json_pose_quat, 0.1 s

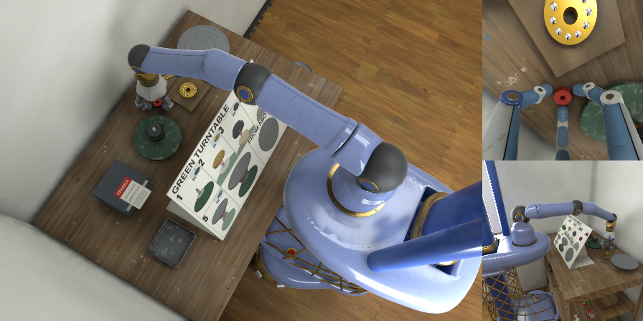R 703 -5 17, 0 0 -100, -46 89 0, 39, tips 0 -27 146, 24 13 146, -24 14 146. Base. Camera 228 406 1231, 12 -29 -95, -88 -48 4
{"arm": {"position": [0.703, -0.005, 0.017], "rotation": [0.000, 0.237, -0.972, 0.001], "gripper": 0.039, "thumb": [0.000, -0.027, 0.146], "index": [0.024, 0.013, 0.146], "middle": [-0.024, 0.014, 0.146]}, "base": [0.000, 0.000, 0.000]}

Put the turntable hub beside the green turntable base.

{"arm": {"position": [0.703, -0.005, 0.036], "thumb": [0.000, -0.028, 0.146]}}
